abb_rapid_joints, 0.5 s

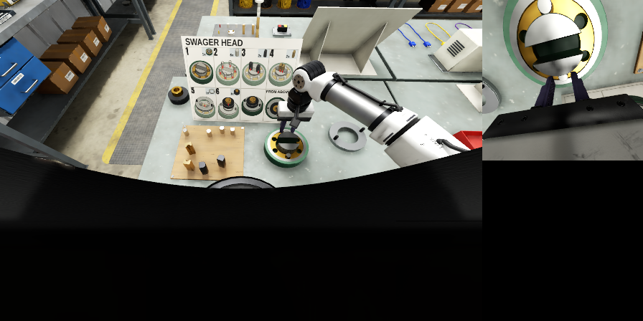R joints 84 97 -93 119 95 -84 36, 627 -181 52, 0 0 -100, 3 100 0, 32. Torso joints 594. Base. Head 0 63. Camera 233 0 557, 45 0 -89, 0 -100 0
MoveAbsJ [84.3,97.1,-92.7,118.8,94.9,-84.3,36.1], vmax, fine, tool0;
g_MoveTo 32.0;
Set_torso [593.7];
Set_base [0.0,0.0,0.0];
Set_head [-0.1,63.0];

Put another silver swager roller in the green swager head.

MoveAbsJ [81.4,100.1,-87.2,120.2,99.9,-87.4,31.2], vmax, fine, tool0;
Set_torso [592.1];
Set_base [-0.2,0.0,0.0];
